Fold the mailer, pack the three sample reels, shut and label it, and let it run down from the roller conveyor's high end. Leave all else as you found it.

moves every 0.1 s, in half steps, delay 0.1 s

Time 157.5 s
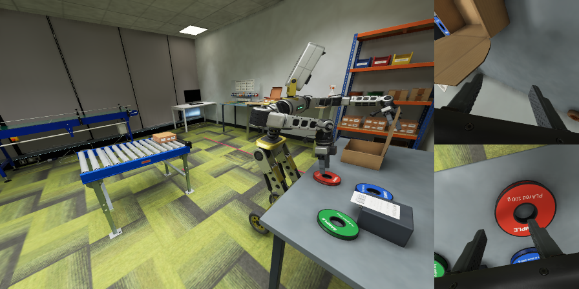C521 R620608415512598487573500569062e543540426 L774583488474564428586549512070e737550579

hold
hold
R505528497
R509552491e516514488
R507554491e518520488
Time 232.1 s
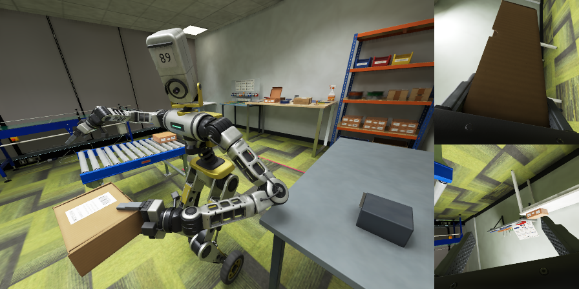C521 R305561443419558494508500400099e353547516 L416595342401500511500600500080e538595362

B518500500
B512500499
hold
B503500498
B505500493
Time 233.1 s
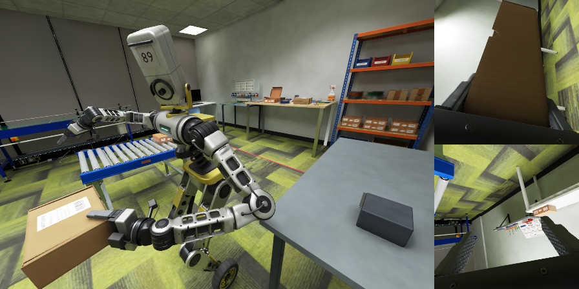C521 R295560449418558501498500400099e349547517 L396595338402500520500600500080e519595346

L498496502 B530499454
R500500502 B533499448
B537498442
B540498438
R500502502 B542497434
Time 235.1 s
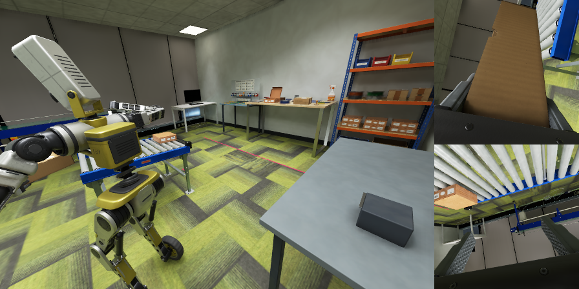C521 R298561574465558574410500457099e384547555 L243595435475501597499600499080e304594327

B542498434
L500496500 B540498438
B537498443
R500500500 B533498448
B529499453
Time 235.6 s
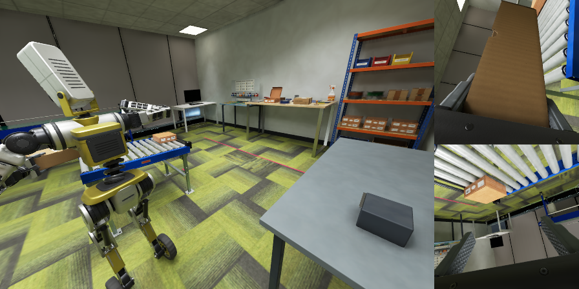C521 R316561595483558580402500479099e395547556 L230595472498501600499600499080e265594353

R500500498 B526499459
L500496498 B522499466
L500496498 B518500472
R500498498 B513500478
B509500485
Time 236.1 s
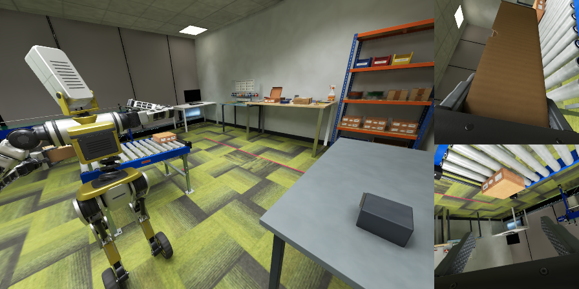C521 R327561604493558581400500492099e401547556 L226595493510501599499600499080e246594371

R498498500 L500496498504500499500 B505500492
hold
hold
hold
L502496500504500499500
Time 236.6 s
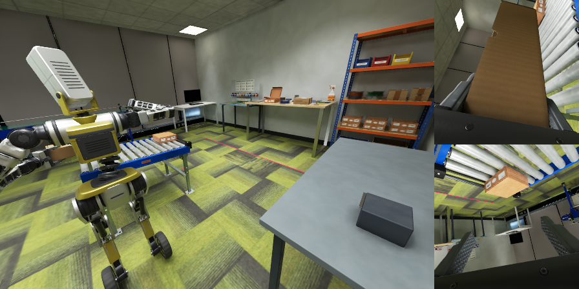C521 R328560604494558581400500493099e401547556 L226595495512501599499600499080e245595373

hold
hold
R489504478493488495500 L492508513502502500500
R476508458484474488500 L482516528
R471508449480470485500 L477518533502502500500
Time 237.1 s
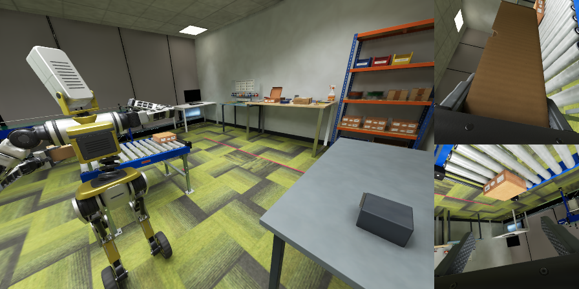C521 R325561600490563577401504484099e401547557 L224597498513501599500600499080e244596376

R473508450480470487500 L479516531502504502500
R473508450480470487500 L479516531
R473508448480470487500 L481518532504504501500
R473510448480470487500 L481518532502504500500
R475510448482470487500 L479516531502502500500
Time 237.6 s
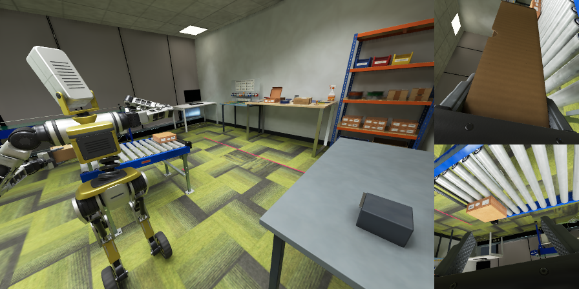C521 R318564586479578559411510455099e397546559 L219603507517503599498600498080e240601387

R475508450482470487500 L479516531502502500500
R475508450480470485500 L479518531502504502500
R475508448480472485500 L479518531
R475508446480472487500 L479518531502502500500
R477508448480470487500e470494510 L481516532502504500500
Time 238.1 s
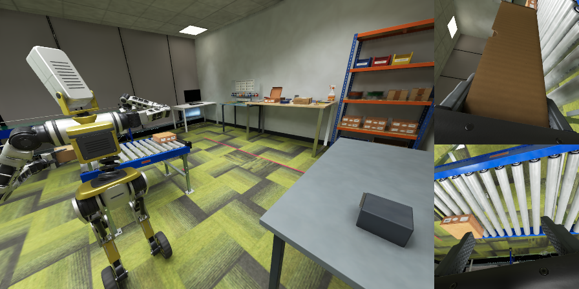C521 R311566572477590537429510431099e389546562 L213609515520504598497600496080e238604399

R477506448480470487500 L479516531502504500500
R477506448480470487500 L479518531
R477508448480470487500 L479516531502502500500
R477508446482470487500e456496510 L479516531502504502500
R481506451482474487500e465484507 L482516530
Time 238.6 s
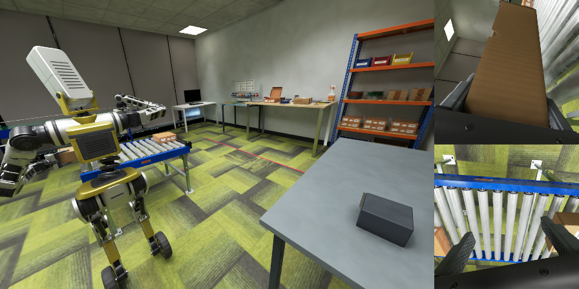C521 R305568557481597513453503412099e378545565 L207615524524506597495600495080e235604412

R488502470489484492500e479484503 L490508517
R497500490496494497500 L497500506
L500496500
hold
L500496498504502499500
hold
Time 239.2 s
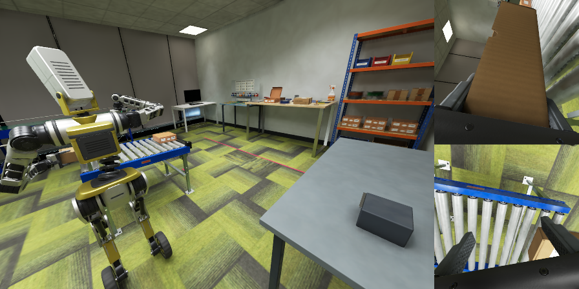C521 R303568553484598507459500409099e376543566 L206616527524506597495600495080e235604416

L504512503
L513540506e510506514
R500500500 L515562506502502500500e515510522
L508564503e518512531
L502554500e514510530
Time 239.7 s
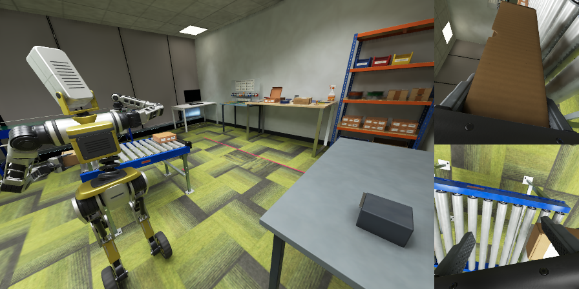C521 R303569553484598507459500409099e376543566 L208626527525506597495600495080e238606420

L500540498504500499500e511504524
L500526498e507502519
L500520500e506500517
L500514500e504500515
Le503502506
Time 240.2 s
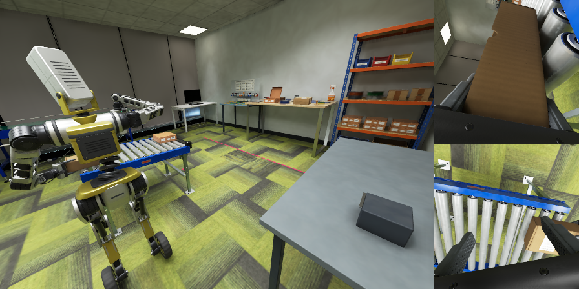C521 R303568553484598507459500409099e376543566 L208636527526505597495600496080e239606426

hold
L500500500
hold
hold
L500500500496500499530
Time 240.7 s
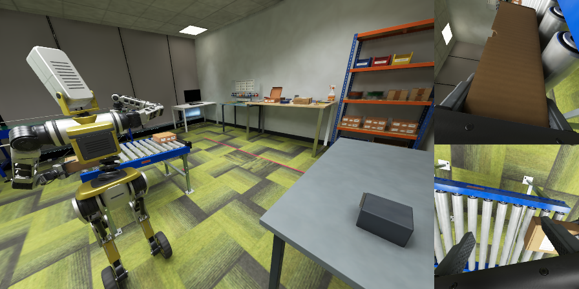C521 R303568553484598507459500409099e376543566 L207637527525505597495600496080e239606426

hold
L500502498
L500502498500500498500
hold
hold
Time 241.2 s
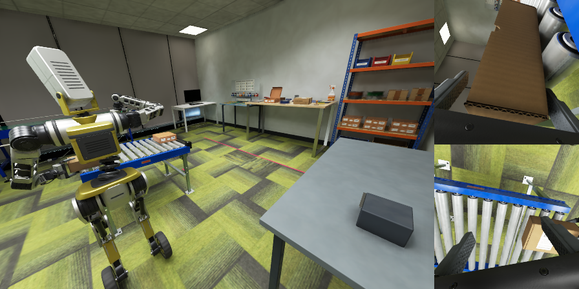C521 R303568553484598507459500409099e376543566 L208637527526506596495600495110e239606425

hold
L496500483
L491498464
L485496447
L484494439
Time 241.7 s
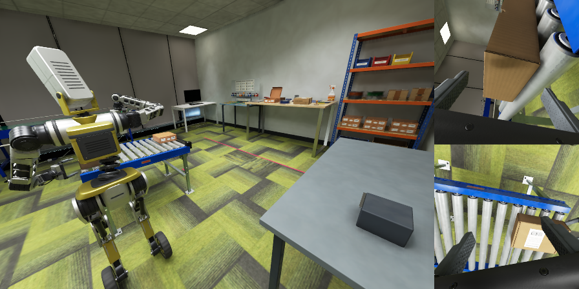C521 R303568553484598507459500409099e376543566 L206636522526506596495600495110e239607419

L481492433
L481490431
L487494452
L497498481
L500498498
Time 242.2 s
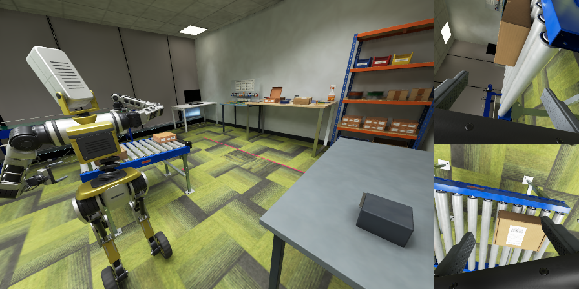C521 R303568553484598507459500409099e376543566 L202635507526506596495600495110e238606408

hold
hold
hold
hold
hold
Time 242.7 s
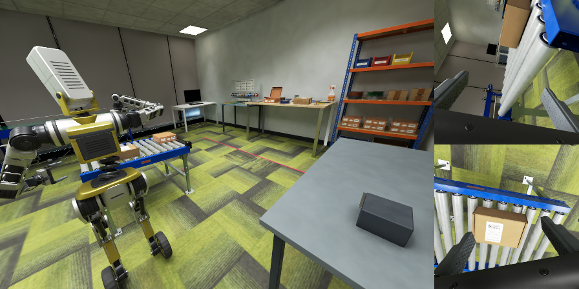C521 R303568553484598507459500409099e376543566 L202634507526506596495600495110e238606408

hold
hold
hold
hold
hold
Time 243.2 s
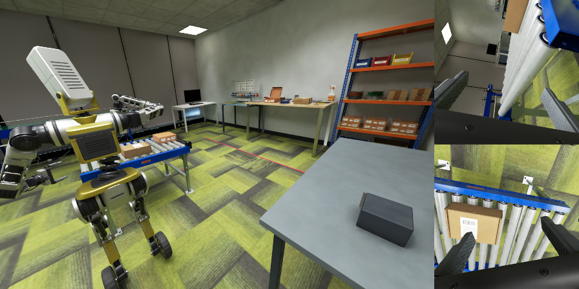C521 R303568553484598507459500409099e376543566 L202634507526506596495600495110e238606408

hold
hold
hold
hold
hold
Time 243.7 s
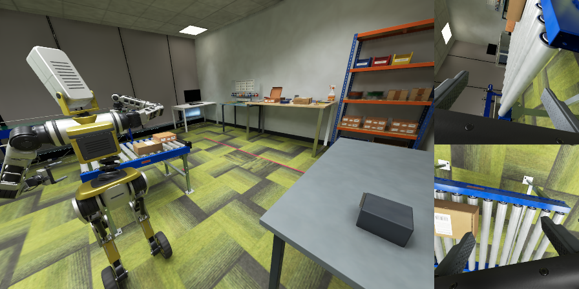C521 R303568553484598507459500409099e376543566 L202634507526506596495600495110e238606408

hold
hold
hold
hold
hold
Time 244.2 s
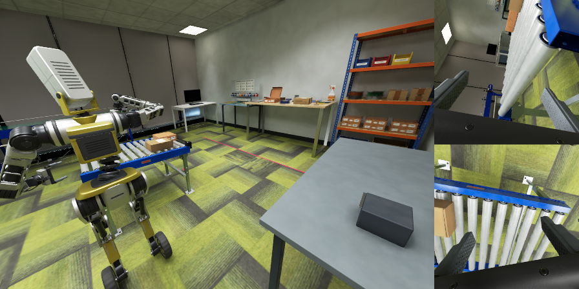C521 R303568553484598507459500409099e376543566 L202634507526506596495600495110e238606408

hold
hold
hold
hold
hold
